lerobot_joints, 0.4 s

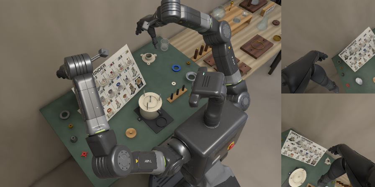R joints 143 9 -75 63 -88 110 -123, 438 -9 1340, 0 0 -100, 100 0 0, 96, tips 15 -12 123, 21 106 124, 4 106 125, -13 107 122, -28 104 102. L joints -3 139 43 73 124 -87 17, 435 343 1334, 0 0 -100, -100 0 0, 96, tips 15 12 123, 21 -106 124, 4 -106 125, -13 -107 122, -28 -104 102. Torso joints 230. Base. Camera -160 529 2078, 44 -37 -82, -65 -76 -1
{"right_j1.pos": 143.3, "right_j2.pos": 8.7, "right_j3.pos": -74.7, "right_j4.pos": 63.5, "right_j5.pos": -87.7, "right_j6.pos": 109.5, "right_j7.pos": -123.3, "right_grip.pos": 100, "right_thumb_x.pos": 15.0, "right_thumb_y.pos": -12.0, "right_thumb_z.pos": 123.1, "right_index_x.pos": 21.1, "right_index_y.pos": 105.6, "right_index_z.pos": 124.2, "right_middle_x.pos": 4.0, "right_middle_y.pos": 106.2, "right_middle_z.pos": 125.3, "right_ring_x.pos": -12.5, "right_ring_y.pos": 106.7, "right_ring_z.pos": 121.6, "right_little_x.pos": -28.2, "right_little_y.pos": 104.3, "right_little_z.pos": 102.2, "left_j1.pos": -3.0, "left_j2.pos": 138.6, "left_j3.pos": 43.1, "left_j4.pos": 73.0, "left_j5.pos": 124.2, "left_j6.pos": -87.2, "left_j7.pos": 17.3, "left_grip.pos": 100, "left_thumb_x.pos": 15.1, "left_thumb_y.pos": 12.0, "left_thumb_z.pos": 123.1, "left_index_x.pos": 21.1, "left_index_y.pos": -105.7, "left_index_z.pos": 124.2, "left_middle_x.pos": 4.0, "left_middle_y.pos": -106.2, "left_middle_z.pos": 125.3, "left_ring_x.pos": -12.6, "left_ring_y.pos": -106.9, "left_ring_z.pos": 121.5, "left_little_x.pos": -28.1, "left_little_y.pos": -104.4, "left_little_z.pos": 102.2, "t1.pos": 229.5, "forward.pos": 0.0, "left.pos": 0.0, "turn_left.pos": 0.0}

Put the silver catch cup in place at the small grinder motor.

{"right_j1.pos": 143.3, "right_j2.pos": 8.7, "right_j3.pos": -74.7, "right_j4.pos": 63.5, "right_j5.pos": -87.7, "right_j6.pos": 109.5, "right_j7.pos": -123.3, "right_grip.pos": 100, "right_thumb_x.pos": 14.9, "right_thumb_y.pos": -11.9, "right_thumb_z.pos": 123.1, "right_index_x.pos": 21.1, "right_index_y.pos": 105.6, "right_index_z.pos": 124.3, "right_middle_x.pos": 3.9, "right_middle_y.pos": 106.2, "right_middle_z.pos": 125.3, "right_ring_x.pos": -12.6, "right_ring_y.pos": 106.7, "right_ring_z.pos": 121.6, "right_little_x.pos": -28.2, "right_little_y.pos": 104.3, "right_little_z.pos": 102.2, "left_j1.pos": 3.0, "left_j2.pos": 134.4, "left_j3.pos": 38.3, "left_j4.pos": 75.6, "left_j5.pos": 123.8, "left_j6.pos": -87.9, "left_j7.pos": 16.7, "left_grip.pos": 100, "left_thumb_x.pos": 15.0, "left_thumb_y.pos": 12.0, "left_thumb_z.pos": 123.1, "left_index_x.pos": 21.1, "left_index_y.pos": -105.7, "left_index_z.pos": 124.2, "left_middle_x.pos": 4.0, "left_middle_y.pos": -106.2, "left_middle_z.pos": 125.3, "left_ring_x.pos": -12.6, "left_ring_y.pos": -106.9, "left_ring_z.pos": 121.5, "left_little_x.pos": -28.2, "left_little_y.pos": -104.4, "left_little_z.pos": 102.2, "t1.pos": 229.6, "forward.pos": 0.1, "left.pos": 0.1, "turn_left.pos": 0.0}
